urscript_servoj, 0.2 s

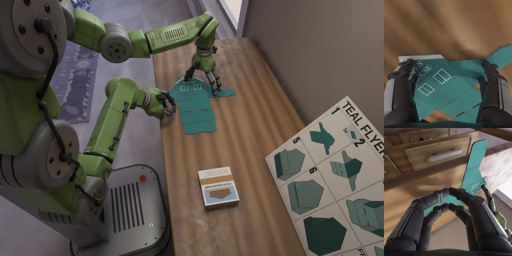R joints -66 -25 13 111 134 77 152, 318 105 778, 57 34 -75, 9 88 47, 0, tips 18 -4 146, 18 7 147, -18 6 147, -18 -5 147. L joints 4 -11 50 58 140 119 -96, 490 225 755, 1 0 -100, 61 -79 0, 126, tips 18 74 147, 18 -74 147, -18 -74 147, -18 74 146. Torso joints 694. Base. Camera 220 -500 1406, 19 60 -78, 96 -28 1
servoj([-1.1558, -0.4399, 0.2327, 1.9303, 2.3320, 1.3398, 2.6570]) # right
rq_move(255) # right
set_thumb([0.018, -0.004, 0.146]) # right
set_index([0.018, 0.007, 0.147]) # right
set_middle([-0.018, 0.006, 0.147]) # right
set_ring([-0.018, -0.005, 0.147]) # right
servoj([0.0648, -0.1982, 0.8786, 1.0074, 2.4377, 2.0705, -1.6805]) # left
rq_move(0) # left
set_thumb([0.018, 0.074, 0.147]) # left
set_index([0.018, -0.074, 0.147]) # left
set_middle([-0.018, -0.074, 0.147]) # left
set_ring([-0.018, 0.074, 0.146]) # left
set_torso([0.694])
set_base([0.000, 0.000, 0.0000])

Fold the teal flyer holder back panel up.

servoj([-1.1557, -0.4397, 0.2332, 1.9305, 2.3319, 1.3410, 2.6561]) # right
set_thumb([0.018, 0.006, 0.140]) # right
set_index([0.018, -0.012, 0.138]) # right
set_middle([-0.018, -0.013, 0.137]) # right
set_ring([-0.018, 0.013, 0.137]) # right
servoj([0.0699, -0.2389, 0.8884, 1.0354, 2.4393, 2.0725, -1.6849]) # left
set_thumb([0.018, 0.073, 0.148]) # left
set_index([0.018, -0.072, 0.147]) # left
set_middle([-0.018, -0.074, 0.146]) # left
set_ring([-0.018, 0.071, 0.147]) # left
